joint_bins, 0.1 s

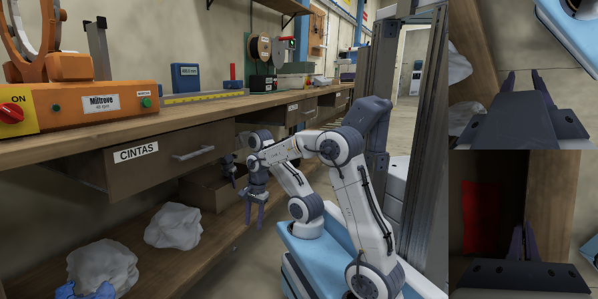R joints 64 43 73 -20 61 -95, 459 -705 110, -23 -20 -95, -66 75 0, 4. L joints -60 14 103 -2 57 -74, 489 -169 187, 6 -6 -100, -71 70 -9, 36. Torso joints 74. Camera 715 662 707, -15 -95 -26, -99 16 -3

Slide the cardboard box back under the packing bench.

128 133 118 129 132 126 12 128 128 128 128 128 128 116 128
